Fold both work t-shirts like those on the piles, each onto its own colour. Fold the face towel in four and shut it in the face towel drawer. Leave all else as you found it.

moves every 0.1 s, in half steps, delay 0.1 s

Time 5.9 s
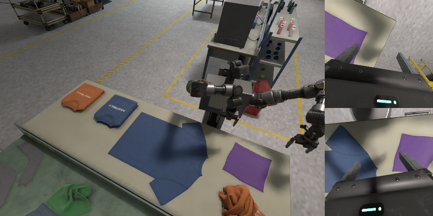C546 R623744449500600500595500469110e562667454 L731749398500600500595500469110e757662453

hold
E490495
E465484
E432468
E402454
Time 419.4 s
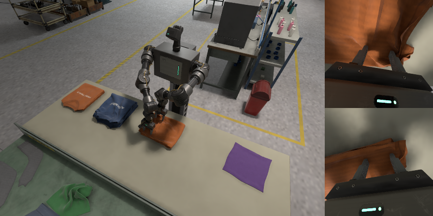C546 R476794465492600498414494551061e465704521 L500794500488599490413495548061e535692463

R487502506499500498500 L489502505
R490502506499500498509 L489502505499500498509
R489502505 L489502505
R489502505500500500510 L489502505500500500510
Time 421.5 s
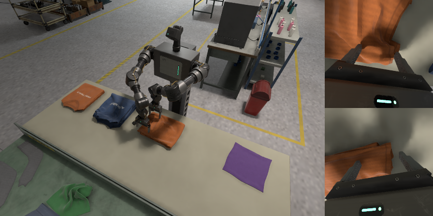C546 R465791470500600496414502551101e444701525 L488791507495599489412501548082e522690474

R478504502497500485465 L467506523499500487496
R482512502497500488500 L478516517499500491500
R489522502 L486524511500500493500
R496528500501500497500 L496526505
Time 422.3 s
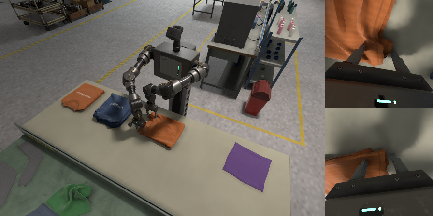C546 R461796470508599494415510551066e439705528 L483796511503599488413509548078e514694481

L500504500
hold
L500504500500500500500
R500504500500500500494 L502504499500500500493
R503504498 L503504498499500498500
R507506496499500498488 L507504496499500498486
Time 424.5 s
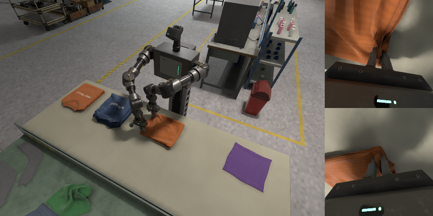C546 R467795467516598490415519550013e438705528 L490796508510598483413517546013e514693482

R508506497 L507502493
R508506497500500500500 L507502493499500498500
L504500495499500498500
R502506499
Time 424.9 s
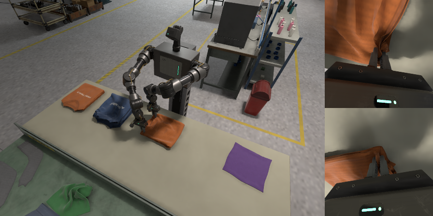C546 R468795467516598490415519550008e439706528 L491796508512598483413518546009e514692482

L501502497500500500496
L501502497
hold
hold
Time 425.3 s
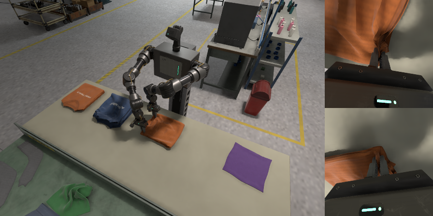C546 R468795467516598490416519550008e439706528 L491796508512598483413518546006e514692482

hold
R500506500500500500497
R500506500500500500504
hold
hold
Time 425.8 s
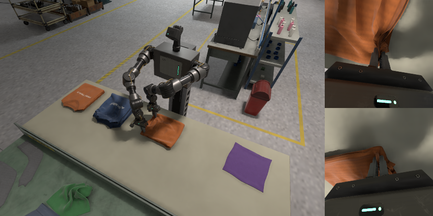C546 R468795467516598489416520550006e439706528 L491796508512598483413518546006e514692482

R500506500501500502490
hold
hold
hold
hold
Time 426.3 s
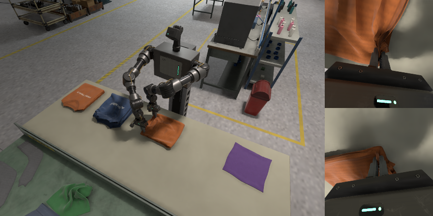C546 R468795467516598489415519550005e439706528 L491796508512598483413518546006e514692482

hold
R502484496505500504500 L502480496502500503500
R504462495507500507500 L503458493504500507500
R507446493508500509500 L506446491505502508500
R510444494506500510500 L507444493506502510500
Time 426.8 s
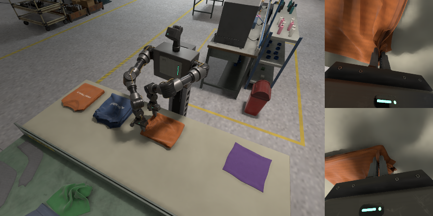C546 R469789466512599493415514551005e443701526 L491789506508599485413514547006e518687478

R510442494506500510500 L508444495506500510500
R510448494505500508500 L508448495505500508500
R508466495504500507500 L507466496503500505500
hold
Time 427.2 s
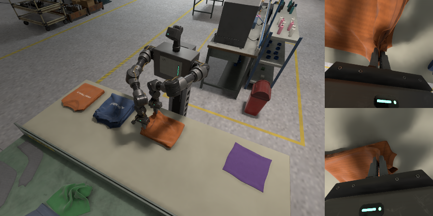C546 R471780465507600497414508551005e449694523 L493779505502599489412507548006e524680473

R501498502
hold
hold
R500500500 L501500502
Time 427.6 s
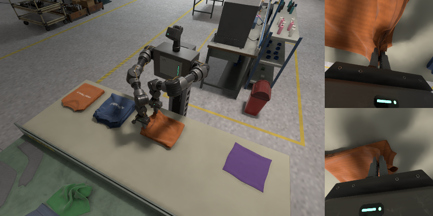C546 R470779465506600497414507551005e450694523 L493779505502599489412507548006e524680472

hold
R503498498499500498500 L504498500499500498500
R511488495496500493500 L510490494496500493500
R522476490491500487500 L521478489493500485500e487458520
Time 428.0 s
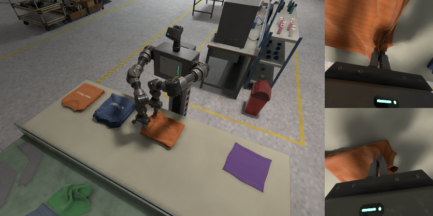C546 R472779464508600496414509551005e449693523 L494779505504599488413510548006e524679473

R536462482488500477500 L537464483490500478500e481436533
R546454475487500473500 L546454480487500473500e479426542
R551450472486500471500 L553450475486500471500e484430541
R553452471487500473500 L554450473487500473500e492442531
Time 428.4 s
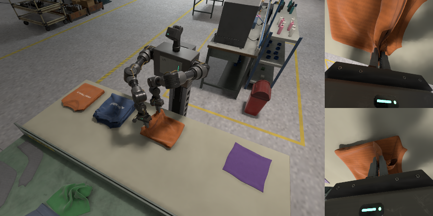C546 R480770460524596487418527549005e443692525 L502770501521596480416528546006e520665480

R554454473487500475500 L554452473489500476500
R552456474489500479500 L554456473489500479500e504460517
R550456475491500482500 L554456473491500482500e509448521
R551454477492500484500 L552454474492500484500e513444520
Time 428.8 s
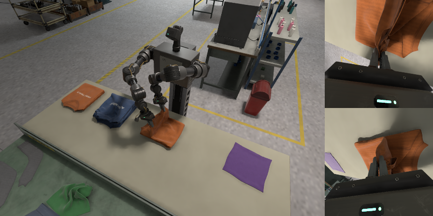C546 R490761454538590480423543547005e442691525 L513761495534590473421543543006e521656484

R553454475493500485500 L552452474493500485500
R553454475494500487500 L552454474494500487500
R552458474495500489500 L552456474495498489500
R554460473494500490500 L552458474495498489500e525464503
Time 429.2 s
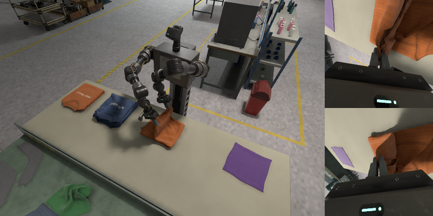C546 R500752449546586477427551545005e448688524 L524752490541586469425551541006e527647484

R557462473492500488500 L552460474494500487500e521452518
R558462475492500488500 L555462474494500487500e519454519
R553464475494500487500 L558464472494500487500e523466509
R554468473494500487500 L560468471494498487500
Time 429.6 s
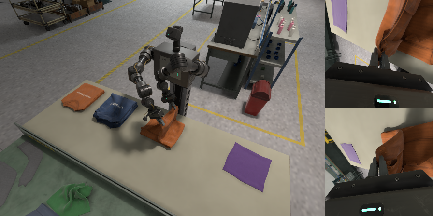C546 R512744444552581473431559542005e455686521 L534744484548581466429559539006e532638486

R555472472494500487500 L563472469493498485500
R557474471492500488500 L562472467493500485500
R555474472491500487500 L562474470492500488500
R550484475492500488500 L554484477494500490500
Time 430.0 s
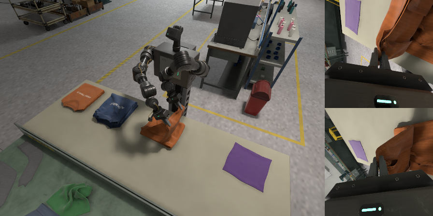C546 R523739438559575470436566540005e465686520 L547739478555575463434566536006e537635484

R534510483495500492500 L536510486495500492500
R513540491 L513540494
R495560496 L497558499
R487566501 L487566501e457562489
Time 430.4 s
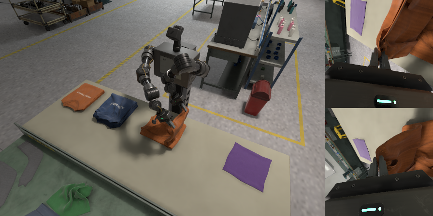C546 R527745436562572468439569538005e469690519 L552745476558572461437569534006e534642481

R483566506 L481566507e455560496
R477560512501500502500 L475562513501500502500
R465552520502500503500 L464554521503500505500
R454544525503500505500 L454546525504500507500
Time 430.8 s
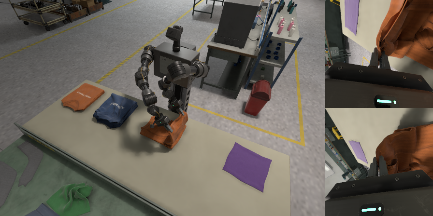C546 R522757438561573469438568539005e464698520 L547757478557573462436568535006e526654480

R448538526504500507500 L445540528503500508500
R446534527505500508500 L442536528503500508500
R446532527504500509500 L442534528504500509500
R447532529504500509500 L445532528505500508500e478532510
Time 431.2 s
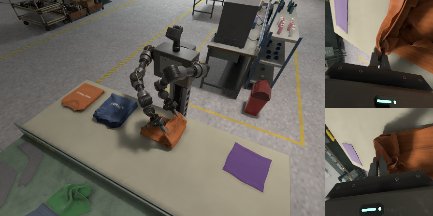C546 R510765444556578471434563541005e454701522 L534766484552578465431563537006e520660483

R447536529505500508500 L445534528505502508500
R446538527504500507500 L445536528503502508500
R448538526504500507500 L445536526503500508500
R449538528504500507500 L445538526504500509500
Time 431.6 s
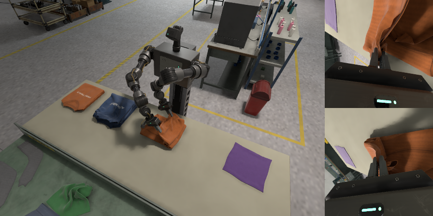C546 R501772449552581473431559543005e445705525 L524772489549581466429559539006e515667486

R449540528505498508500 L447538525504500509500
R454538525504498507500 L454538525504502507500
R460530519504500507500 L464530521503502505500
R471522514 L474522515503500505500
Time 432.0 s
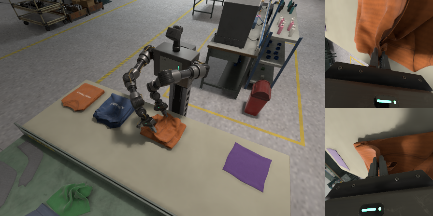C546 R492780454548584476428554544005e439707528 L515779494545584468427554541006e510673489

R485510507
R498504504499500503500 L497504502
hold
hold
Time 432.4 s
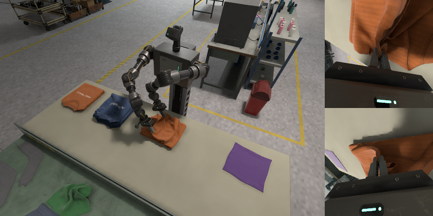C546 R490781455547585476427553544005e438708529 L513781495543585469426553541006e510674490

hold
hold
hold
hold
R493500504 L495504503
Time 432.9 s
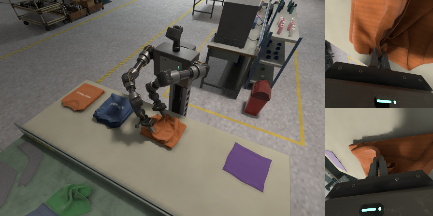C546 R490781455547585476427553544005e438708529 L513781495543585469426553541006e510674490

R484504508499500498500 L487508509499500498500
R473510513 L478514514
R468518516500500496500 L470518517499500498500
R468522516 L470522517
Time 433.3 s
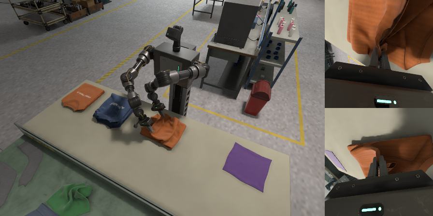C546 R485783457548584475428554544005e434709531 L509783497544584469426554540006e507677493

R469526515 L474526515e482536524
R474528515 L473528513e489550512
R475530513 L474530512e495560503
R480526510 L479526511498500501500e496554498
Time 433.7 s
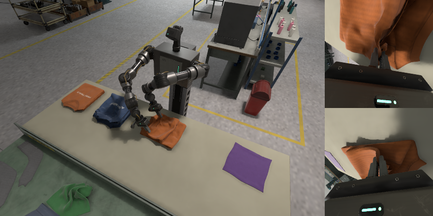C546 R480788460549584475428555544005e430713534 L503789500545584468426554540006e504686496

R485522507 L488520508e497542499
L493510504e499524498
R498504501
hold
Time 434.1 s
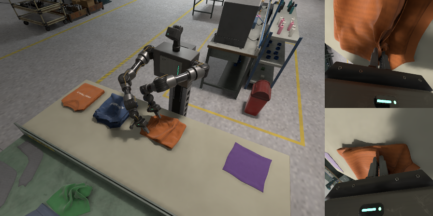C546 R478792461549584475428554544005e429715535 L502792501544584468426555540006e504692496

hold
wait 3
R498498501500500500514 L499500503500500500503
R497498502500500500511 L498498504502500499510
R494498502 L495498503
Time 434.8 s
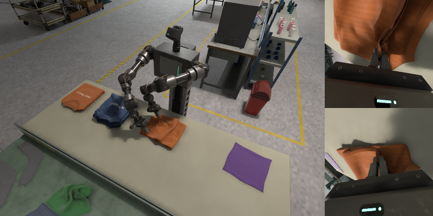C546 R478791461549584475429555544005e429714535 L502791501544584468426555540006e504692496

R494498502498500501517 L494498502500500500511e500506500
R496498500 L495498503e500508500
R497498502500500500500 L497500502
L498500501
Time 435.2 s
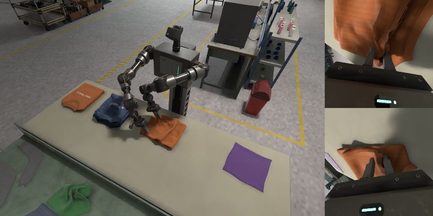C546 R477791461548584475428555543024e428714536 L500791502545584468426555540024e504693496

hold
hold
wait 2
R492496503502500503505 L492496505502500503503
R484490508504500507510 L482492509504500507510
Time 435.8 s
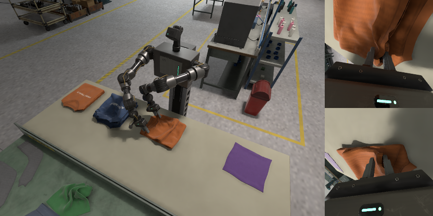C546 R476791461549584475428554544024e428714536 L500791502544584468426554540024e504693496

R474484512506500513500 L471484514506500513500e502472496
R470480517509500518509 L468480516509502518510e506456491
R475476513512500526500 L473476513512502526500
R485474510515500531509 L483476511515502531508
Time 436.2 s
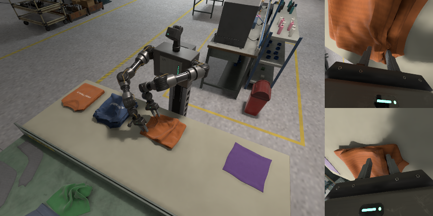C546 R471788464540589479424545546043e428707534 L494788505536589472422545543044e506685493

R493476504517500534500 L490476506516502532500
R495478503519500533504 L491478504518502531504
R495484503515500526500 L492482503515500526500
R495488503510500520500 L492488503510500520500
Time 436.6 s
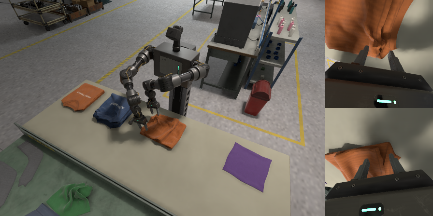C546 R469783465519598490416522550056e439698527 L492783506515597482415522548056e516680481

R497494502505500511500 L495496503505500511500
hold
hold
hold
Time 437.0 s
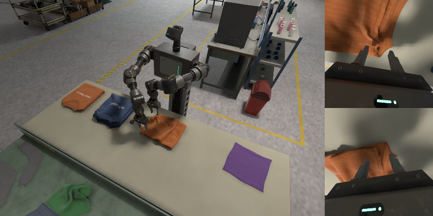C546 R468782465513599493415514551056e442697526 L491782506508599485414514548056e518680478

hold
hold
L503500501
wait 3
R500504500501500502500 L504504500
R502510499 L508510502502502499503
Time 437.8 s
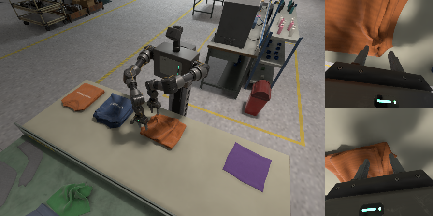C546 R468782465512599493415514551056e443697525 L492783506508599485414514548056e518680478

R505516497501502502500 L514516503
R505522497 L514522503503502501496
R505526497501502502500 L514526503503502501500
R503530498 L512528504
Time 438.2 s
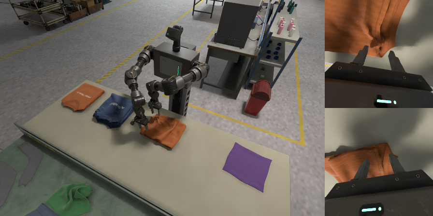C546 R469786465511599494415513551056e446700525 L494786507508599487414514550059e519683477

R503528498 L508528502
R502528499 L504528502
R501528502 L501530502
R501528502 L498530501
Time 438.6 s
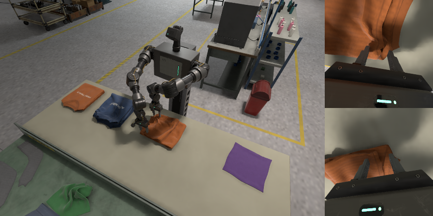C546 R470792464511599494415512552056e448703524 L495793507508599487415514550052e519688477

R500524500 L500526500
R500518500 L500518500
hold
L500508500
